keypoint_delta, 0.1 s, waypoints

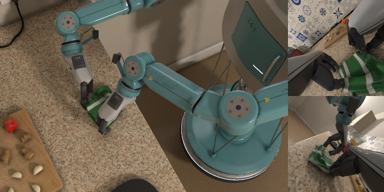R -122 1171 567, 3 90 -44, 34 -42 -84, 0, tips 15 39 126, 22 51 126, 3 49 126. L -45 1176 494, 1 100 -3, 64 1 77, 34, tips 15 -23 124, 21 -71 125, 4 -71 125. Camera 2094, 4 90 44, 100 -4 0

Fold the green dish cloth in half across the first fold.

R500500501499502503502498495t501517494i498489495m501494497 L497505504505500489512500495t500500500i500500500m500499500
